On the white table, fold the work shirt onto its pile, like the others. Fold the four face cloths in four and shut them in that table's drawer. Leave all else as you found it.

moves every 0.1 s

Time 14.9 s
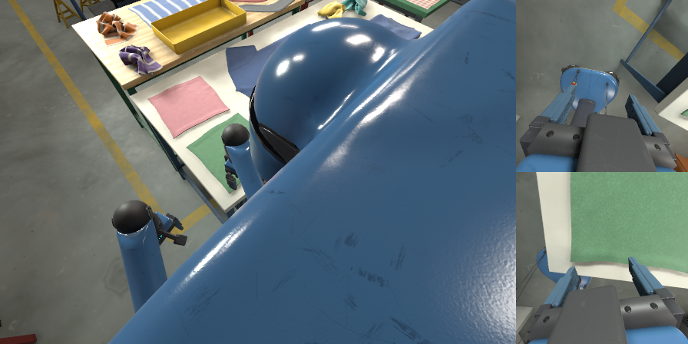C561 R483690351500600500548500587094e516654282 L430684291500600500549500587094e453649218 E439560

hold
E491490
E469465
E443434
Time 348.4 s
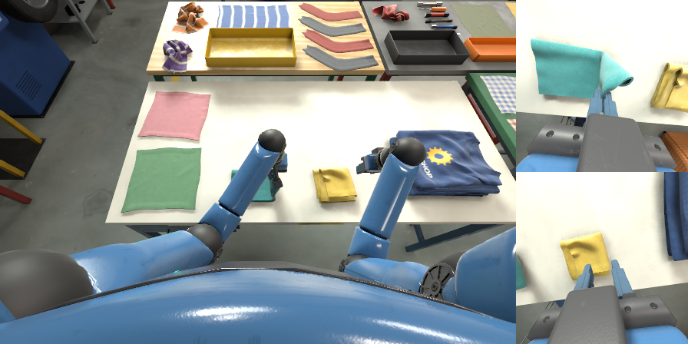C562 R590679346500595531600500501036e559652260 L510692347507599507600493499006e465645276 E500562

L473494501500500494500
L473498501500500494500
L473501500500500493500
L473502500500500493500
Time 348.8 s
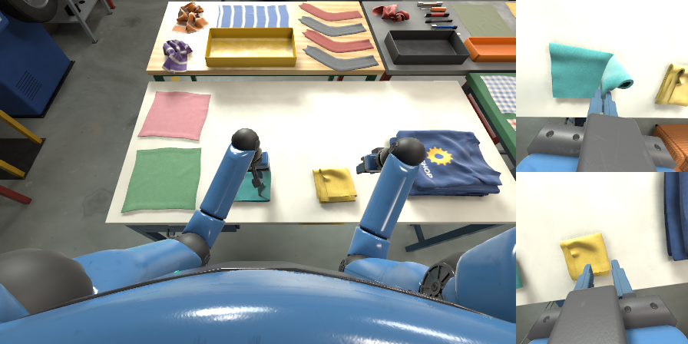C562 R590679346500595531600500501036e559652260 L498691347518598507598482499006e457648272 E500562

L473504501500500494490
L474506501500500494500
L475507500500501494500
L475510500500501494500
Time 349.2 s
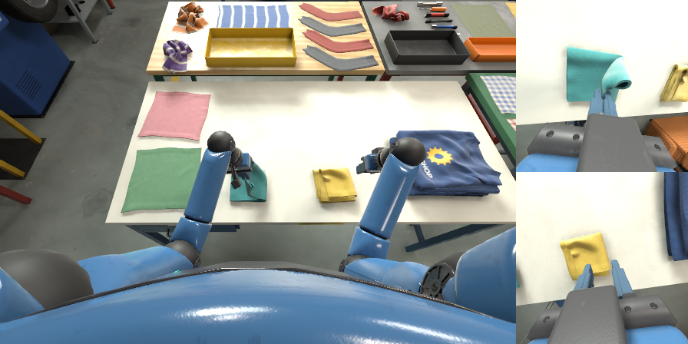C562 R590679346500595531600500501036e559652260 L486694348527596507596473498005e451650268 E500562

L476514500500500494500
L480518500500500494500
L484520500500500494500
L487523500500500494500
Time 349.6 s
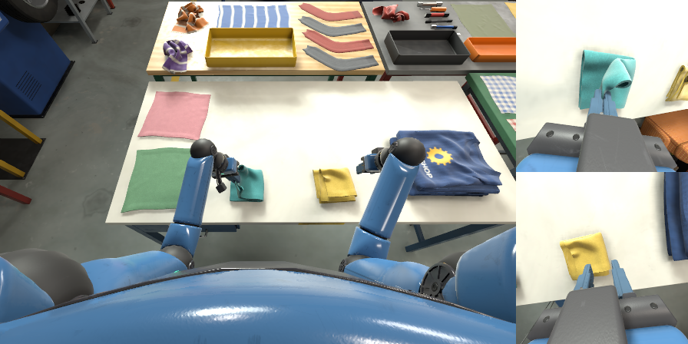C562 R590679346500595531600500501036e559652260 L479701348535593506594465498005e448651265 E500562

L489524500500500495500
L493521500500500497500
L497515500501500498500
L499508500501500498500
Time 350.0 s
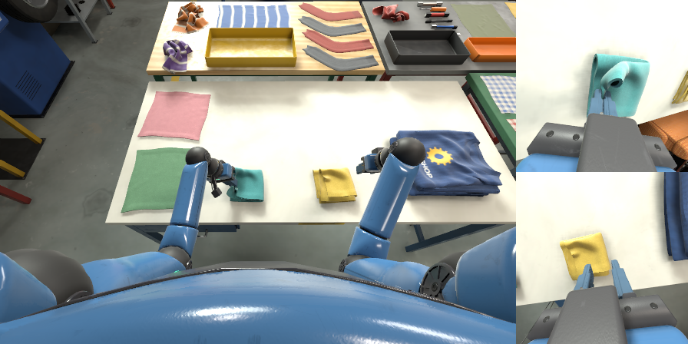C562 R590679346500595531600500501036e559652260 L475711348540591507591460497005e446651264 E500562

hold
hold
hold
L499499500500500503515
L498498500500500506512
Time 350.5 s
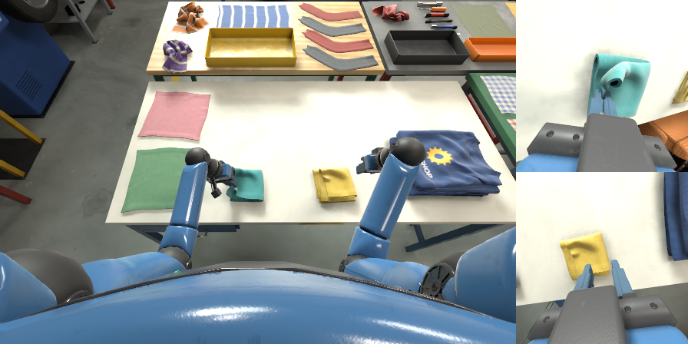C562 R590679346500595531600500501036e559652260 L475711348540591507592460497005e446651264 E500562

L497498500500499508500
L496497499500499511511
L495498498500499512500
L494499498500500512508
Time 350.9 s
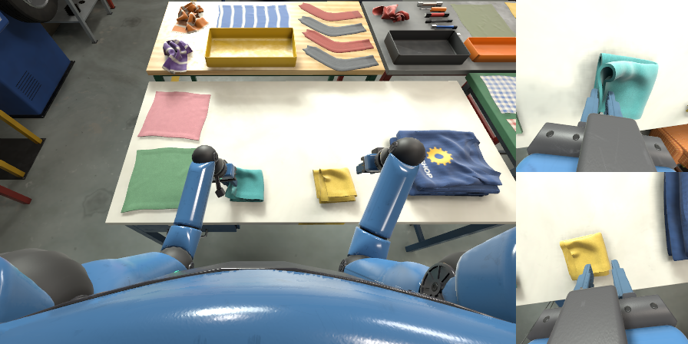C562 R590679346500595531600500501036e559652260 L474710347527596507596473498017e448651264 E500562

L492500496500500512500
L490500495500499512500
L489500494499499511500
L488499494499500510500
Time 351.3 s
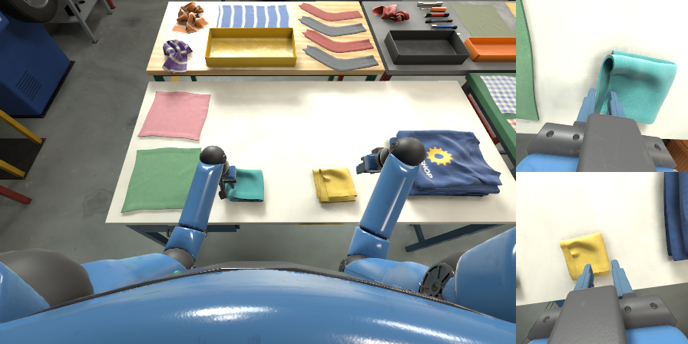C562 R590679346500595531600500501036e559652260 L469710345507600507600493500025e449651263 E500562

L486499494500500509500
L484499494500500507504
L484499494500500506500
L486497496500501505500
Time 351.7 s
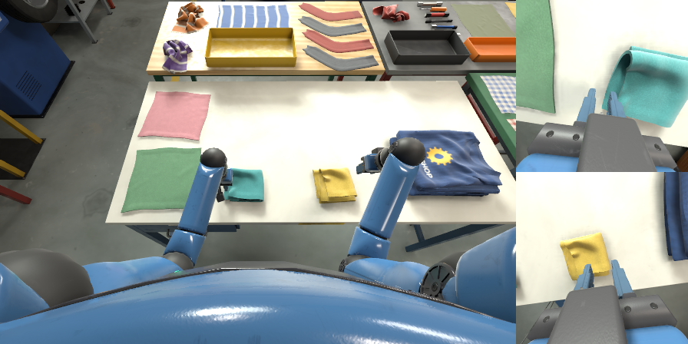C562 R590679346500595531600500501036e559652260 L462710343495600507600505499025e448652260 E500562

L488496497500503503500
L489494498500505501500
L491491499500506501500
L491488499500505501500
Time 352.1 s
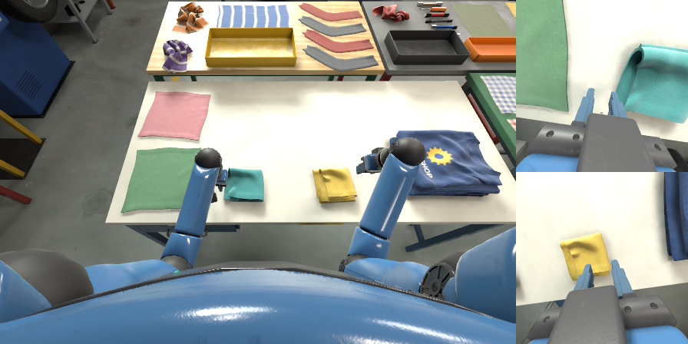C562 R590679346500595531600500501036e559652260 L457707342493599507599508493029e447652259 E500562

L492486499500505500500
L494485499500505500504
L495486500500504501500
L497489500500503501500
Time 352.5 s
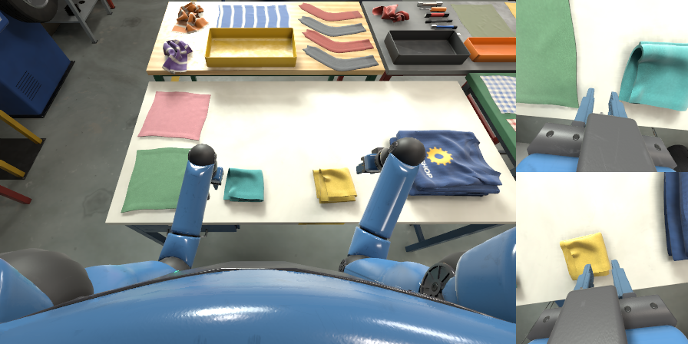C562 R590679346500595531600500501036e559652260 L455701341493599508599509486029e447652258 E500562

L499494500500502500500
L499499500500501500497
hold
L500500500
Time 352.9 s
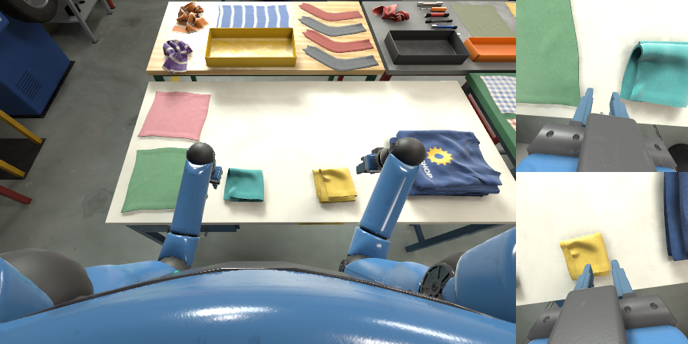C562 R590679346500595531600500501036e559652260 L454699341493599508598509484033e447652258 E500562

L501499500500500500507
hold
L500500500
hold
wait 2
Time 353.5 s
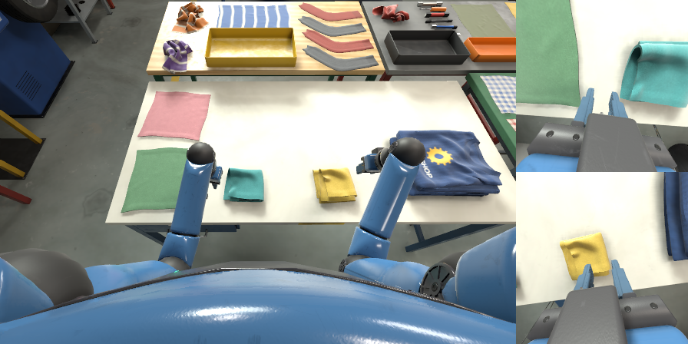C562 R590679346500595531600500501036e559652260 L454699341493599508598509484030e447652258 E500562

B500502500
B501509500
B502518500
B503527500
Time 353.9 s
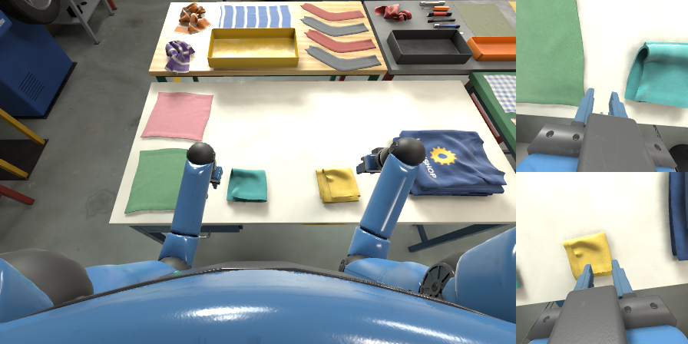C562 R589680346499595531600500501036e559652260 L453699341492599508598509484030e446652258 E500562

B503535501
B504543501
B505550500
B505555500
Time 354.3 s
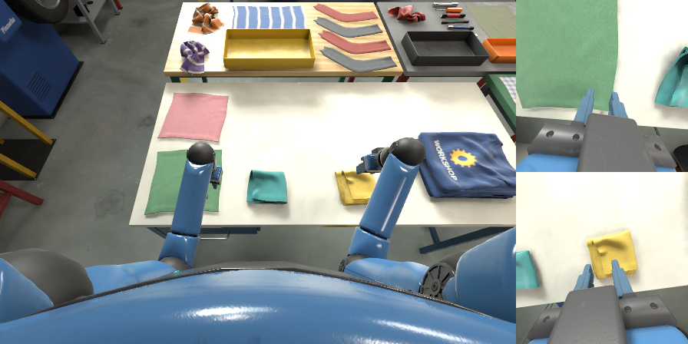C562 R590679346500595531600500501036e562652260 L454699341492599508598509484030e450652258 E500562

B505558501
B506561501
B506563500
B506563500
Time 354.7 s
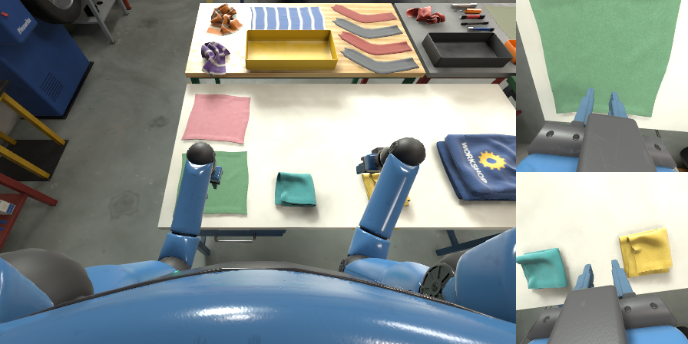C562 R590679346500595531600500501036e563652260 L454699341493599508598509484030e450652258 E500562

B505561501
B505558501
B505554501
B505549500
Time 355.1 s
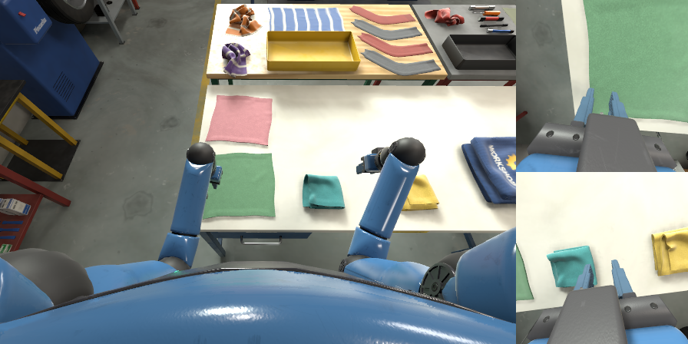C562 R591679346500595531600500501036e563652260 L454699341493599508598508484030e450652258 E500562

B504542500
B503534500
B502526501
B502517500
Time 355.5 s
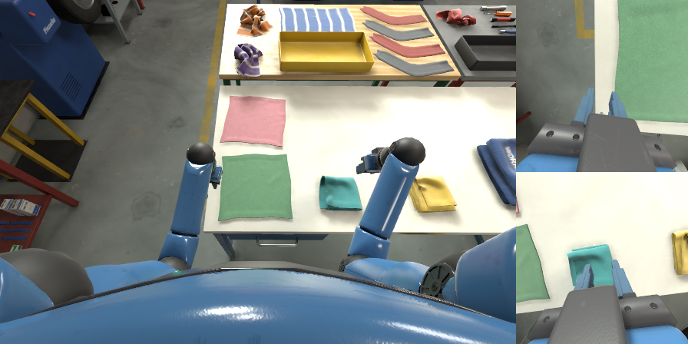C562 R591679346500595531600499501036e561652260 L455699341493599508598508484030e448652258 E500562

hold
hold
hold
hold
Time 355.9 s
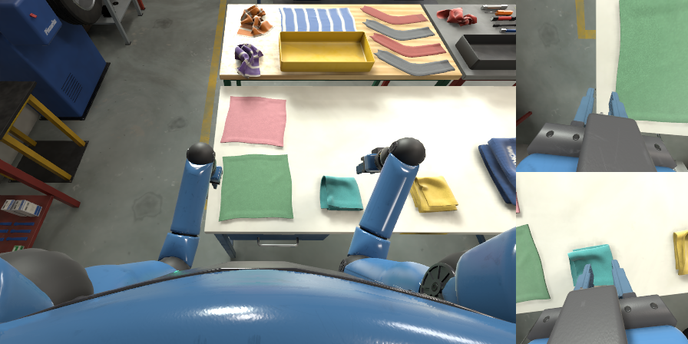C562 R590679346500595531600500501036e558652260 L454699341492599508598509484030e446652258 E500562

hold
hold
hold
hold
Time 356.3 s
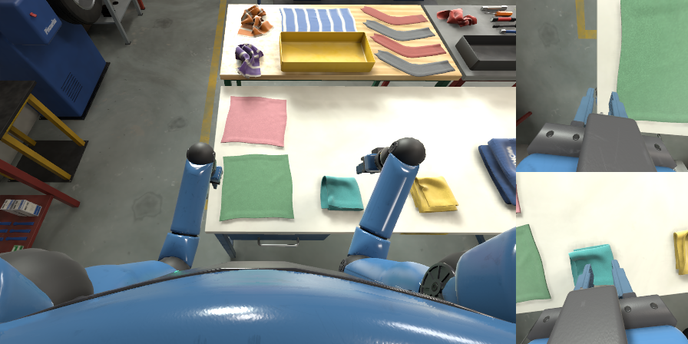C562 R591679346500595531600500501036e560652260 L454699341493599508598509484030e447652258 E500562

hold
R495500503499496499500 L502496503500503500500
R488500506498492498500 L502493507500507500504
R481500510498488497500 L503490512499511500500
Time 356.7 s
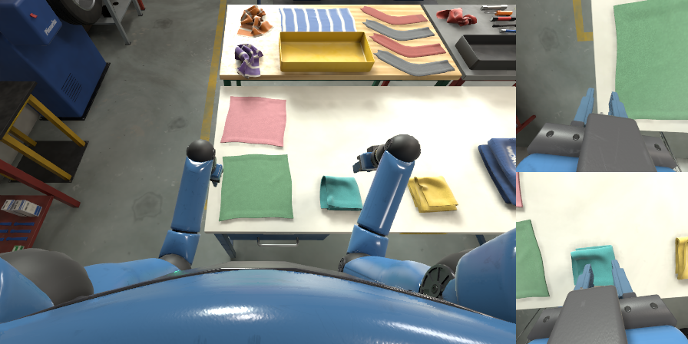C562 R586679348499596529599498510036e559652262 L455697344493599509597509476030e447652260 E500562

R475500512497485497500 L504488514499513500500
R474501513496484497500 L505487515499514499500
R475501514497484496500 L505487515499515499500
R476501513497483496500 L505488515499515500500
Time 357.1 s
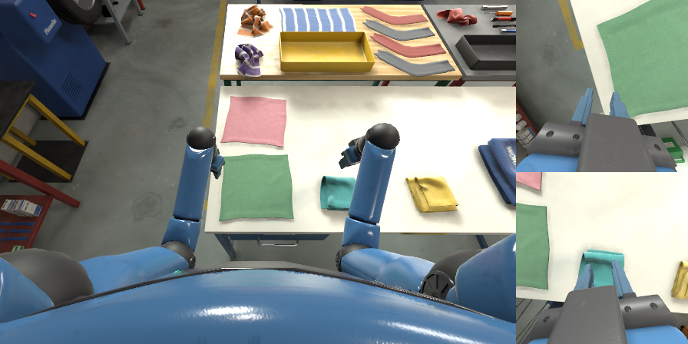C562 R577680353499597525595494531036e558651266 L457692349496600508590507458034e448650267 E500562

R476500512497483496500 L505489515499514500500
R475500513497484497500 L505490514500514500503
R475501513497484497500 L504491514500514499500
R476501513497483496500 L504492514499514499500
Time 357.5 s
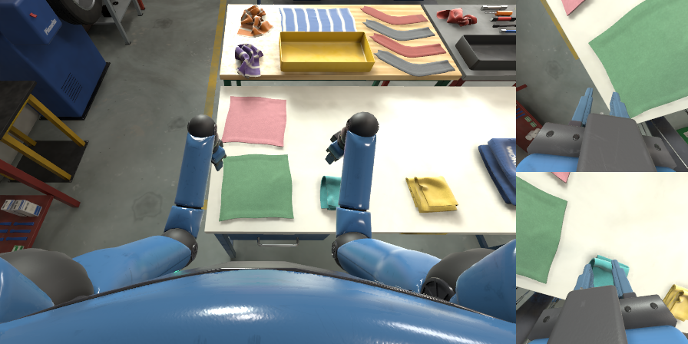C562 R564680360499598519581490558036e556649273 L459687357498600508577506437034e449648274 E500562

R477501513497483496500 L504493513499514500500
R477501512496484497500 L505494514499515500497
R477501512496484498500 L505496514499515499500
R476500513497483499500 L505497513499514499500
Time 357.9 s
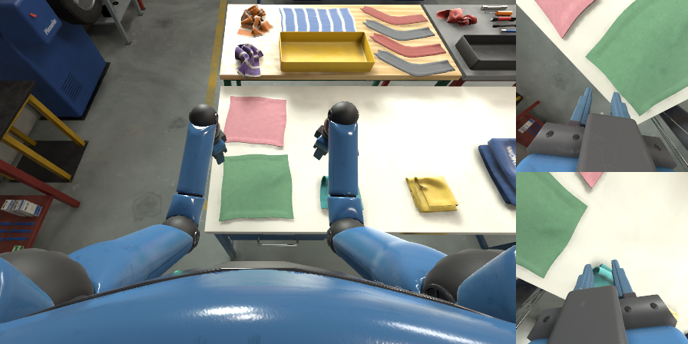C562 R554681366499599512563491577036e553646281 L461685363501600506561505421033e450645282 E500562

R476501512497483499500 L504497512499514500500
R476501512497483500500 L504497512498515500500
R477501512497483500500 L505497512498515499500
R477502512497483500500 L505497512498514499500
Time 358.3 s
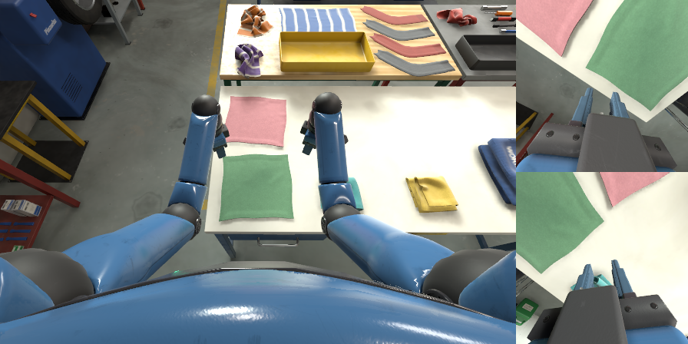C562 R544681370498600508543494590036e550642288 L463684368502600503544502410033e451642288 E500562

R477502512497483500500 L504498512498514500500
R478502512497483500500 L504498512498515500505
R478502512497484500500 L504498512498515499500
R478502512497484500500 L504499511499514499500
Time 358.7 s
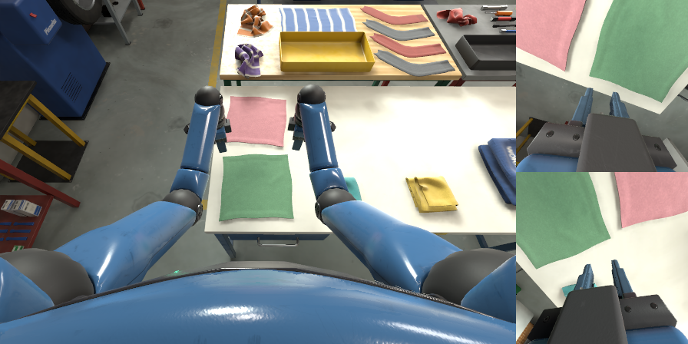C562 R533683377497600501515500599036e546637297 L465684374503600499519498402037e452637296 E500562

R479502511497484501500 L504499511499514499500
R483501509498486501500 L503499508498511500497
R488500506498490500500 L502499506499508500500
R494500503
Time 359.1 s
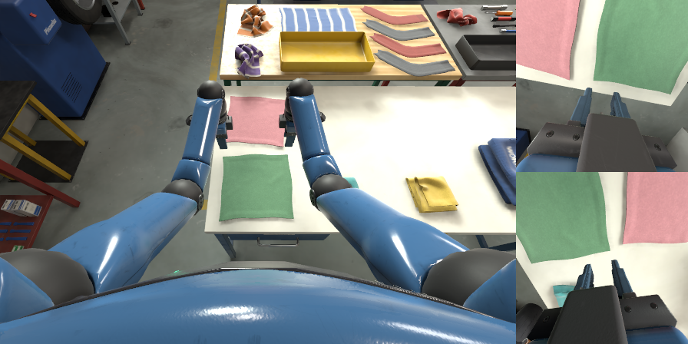C562 R526684380497600496497504600036e543631303 L466683377503600496504496400035e453634301 E500562

R498500500500499500500 L501499500500501500500
R500499499
hold
hold
hold
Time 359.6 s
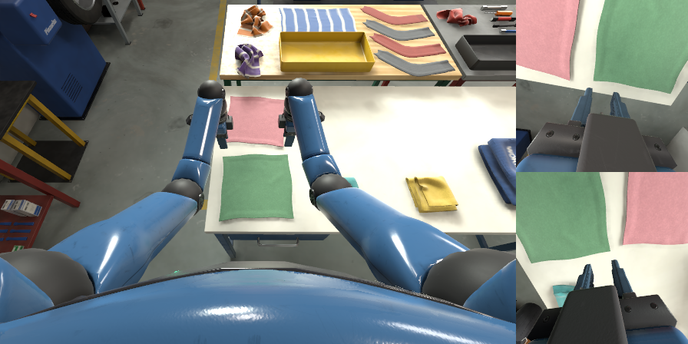C562 R526684380496600496496504600036e542631304 L466683378503600496504496400035e453633301 E500562

R500502500 L499502500
R500508500e500508500 L500508500e500508500
R500515500e500517500 L500515500e500517500
R500522500e500522500 L500522500e500522500
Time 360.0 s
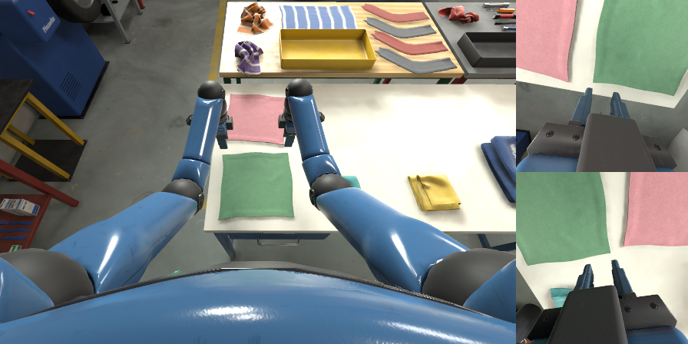C562 R526684380496600496496504600036e542631304 L466684378503600496504496400035e453633301 E500562

R500526501e500522499 L500526500e500522499
R500526500e500521499 L500526500e500521499
R500520499e500520499 L500520500e500520500
R500518499e500520499 L500518500e500520500
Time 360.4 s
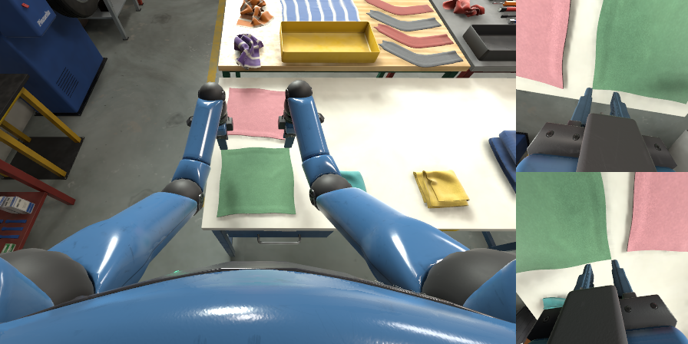C562 R526685380496600496496504600036e542631303 L466685378503600496504496400035e453633301 E500562

R500518500e500520500 L500518499e500520500
R500517500e500520500 L500516499e500520500
R500511500e500518500 L500511500e500517500
hold
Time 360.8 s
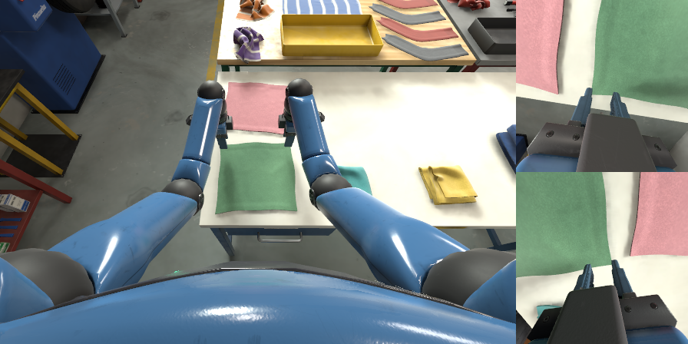C562 R526684380496600496496504600036e542631303 L466683377503600496504496400035e453633301 E500562

hold
hold
L500500499
hold
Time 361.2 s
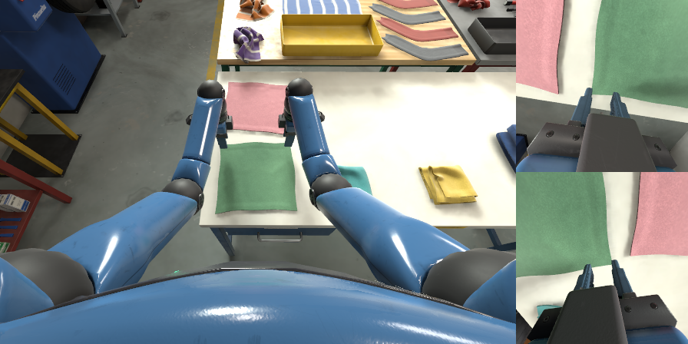C562 R526684380496600496496503600036e542631304 L466683378503600496504496400035e453633301 E500562

L500501500
R500503501 L499503501
R499506502 L499506502
R499508502 L498509503
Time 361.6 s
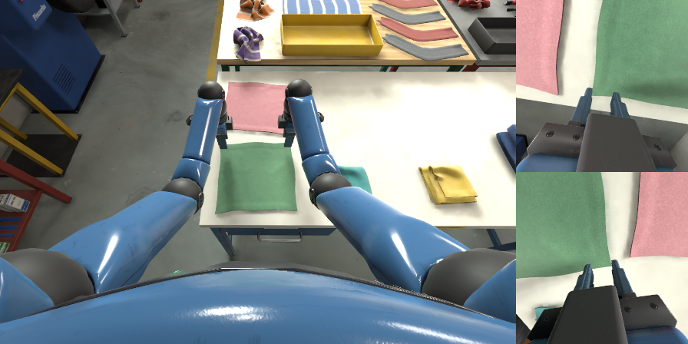C562 R526685381496600496496504600036e542631304 L466685378503600496504496400035e453633301 E500562

R499509502 L498510502
R499511501 L499511502
R499511501 L500511501
R500511500 L500511500
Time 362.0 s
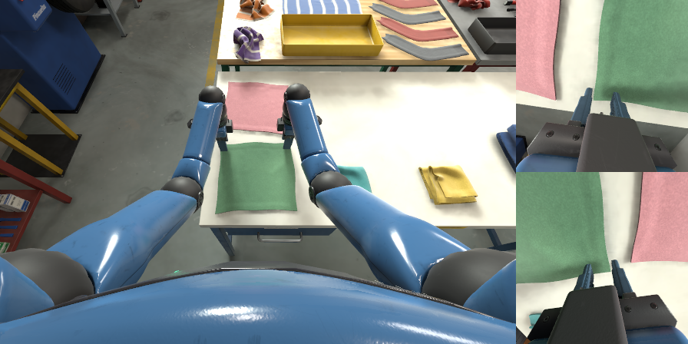C562 R525690381496600496496504600036e542630305 L465690379503600496504496400035e453633302 E500562

R500510500 L500510500
R500509500 L500508500
R500506500 L500505500
hold
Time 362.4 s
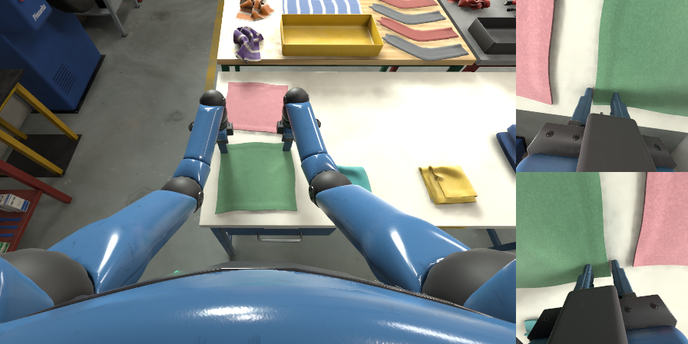C562 R525694381496600496496504600036e542630305 L465694379503600496504496400036e453633302 E500562

R500500499 L500500500
hold
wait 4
R499501500
hold
